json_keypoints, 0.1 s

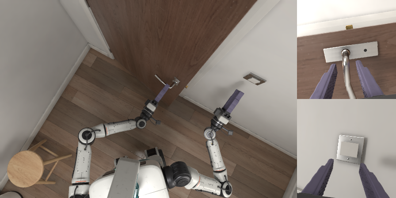R 341 -652 429, 62 -71 33, 25 -22 -94, 60. L 496 -326 281, 60 -80 1, 0 0 -100, 45. Camera 285 -159 1516, 14 -4 -99, -27 -96 0
{"right": {"points": [266.3, -566.5, 388.8, 330.7, -643.0, 466.4, 350.6, -660.9, 390.9]}, "left": {"points": [423.4, -229.9, 280.1, 495.9, -325.7, 248.5, 495.7, -325.5, 313.0]}}

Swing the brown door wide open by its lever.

{"right": {"points": [253.2, -593.7, 400.6, 322.0, -665.3, 479.1, 341.3, -684.5, 403.8]}, "left": {"points": [431.2, -242.6, 280.9, 503.5, -338.4, 248.8, 503.4, -338.4, 313.4]}}
